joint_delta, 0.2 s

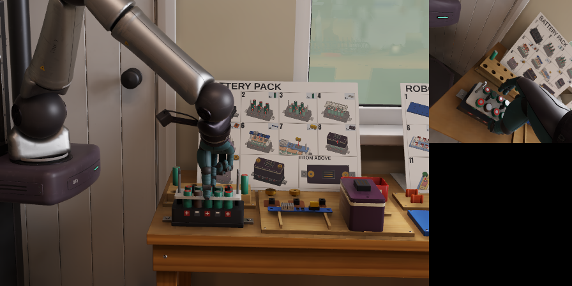R joints 38 35 32 102 20 62 -121, 449 4 70, 0 0 -100, -17 99 0, 71, tips 15 4 124, 23 90 126, 6 90 125, -10 40 66, -21 39 60. Torso joints 572. Base. Camera 734 -1326 475, -20 96 -22, 98 20 1

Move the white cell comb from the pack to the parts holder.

R498511498504498486494500t500500500m500500500r500500500l500500500 B500500500
